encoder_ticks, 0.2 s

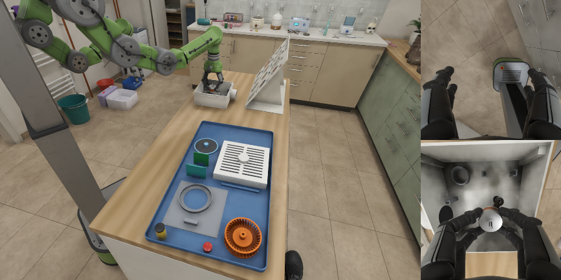R joints -5 31 20 52 133 130 14, 627 -145 59, 0 0 -100, -56 83 0, 25, tips 19 -21 146, 18 20 146, -18 17 145, -18 -17 146. L joints 14 -37 63 87 60 -147 136, 373 268 56, 0 0 -100, 0 -100 0, 126, tips 18 74 147, 18 -74 147, -18 -74 147, -18 74 147. Torso joints 790. Base. Camera -90 -942 581, 51 58 -64, 76 -65 1
1986,2404,2277,2640,3564,3525,2213,25,19,-21,146,18,20,146,-18,17,145,-18,-17,146,2203,1625,2760,3038,2725,374,3594,126,18,74,147,18,-74,147,-18,-74,147,-18,74,147,790,0,0,2048

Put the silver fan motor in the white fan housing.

1988,2406,2275,2638,3567,3521,2213,11,18,-8,141,19,-2,137,-17,3,140,-18,1,139,2203,1624,2760,3039,2725,374,3594,126,18,74,147,18,-74,147,-18,-74,147,-18,74,147,790,0,0,2048
